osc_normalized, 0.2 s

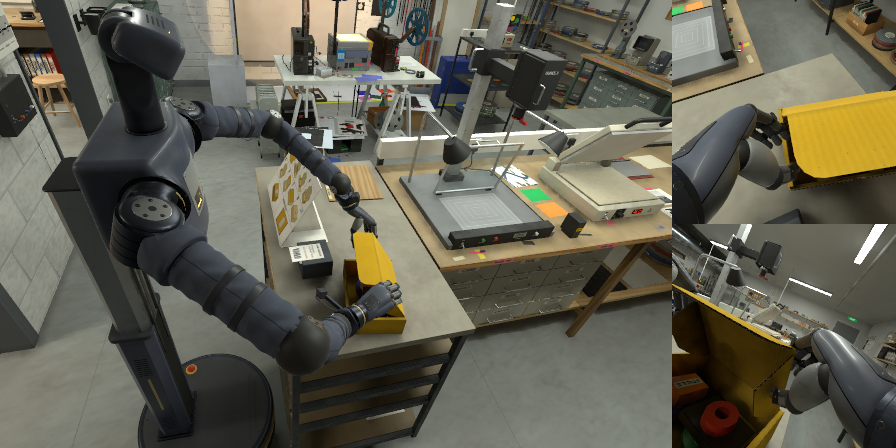R 601 -116 1029, 56 47 -68, 67 21 71, 33, tips 14 23 124, 21 72 126, 4 70 125, -12 65 122, -27 67 110. L 596 121 1011, -17 -46 -87, -98 -4 21, 35, tips 15 -22 124, 21 -73 125, 4 -72 125, -13 -72 121, -28 -75 109. Base. Camera 261 -765 1860, 20 75 -63, 98 -20 8

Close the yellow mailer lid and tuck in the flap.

[-0.061, 0.004, -0.059, -0.028, -0.162, -0.002, 0.33, 0.000, 0.000, 0.000, 0.000, 0.000, 0.000, 0.000, 0.000, 0.000, 0.000, 0.000, 0.000, 0.000, 0.000, 0.000, -0.041, 0.006, -0.058, -0.001, 0.049, -0.011, 0.27, 0.000, 0.000, 0.000, 0.000, 0.000, 0.000, 0.000, 0.000, 0.000, 0.000, 0.000, 0.000, 0.000, 0.000, 0.000, 0.000, 0.000, 0.000]
